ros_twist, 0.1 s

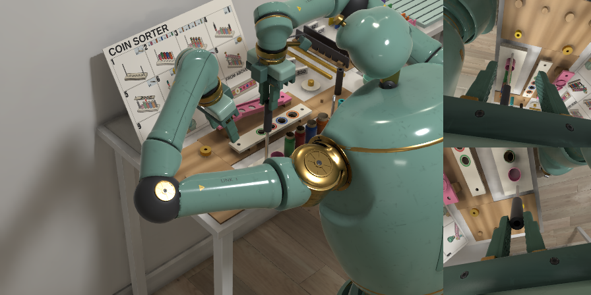R 370 119 235, 1 0 -100, -100 -1 -1, 19. L 373 249 218, 0 -34 -94, 100 0 0, 55. Base. Camera -605 1068 1241, 59 -49 -64, -64 -77 0

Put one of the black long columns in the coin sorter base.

right_twist: {linear: {x: 0.001, y: -0.002, z: -0.025}, angular: {x: 0.00, y: 0.00, z: 0.00}}
right_gripper: {position: 0.017}
left_twist: {linear: {x: 0.000, y: 0.000, z: 0.000}, angular: {x: 0.00, y: 0.00, z: 0.00}}
left_gripper: {position: 0.055}
cmd_vel: {linear: {x: 0.000, y: 0.000}, angular: {z: 0.00}}
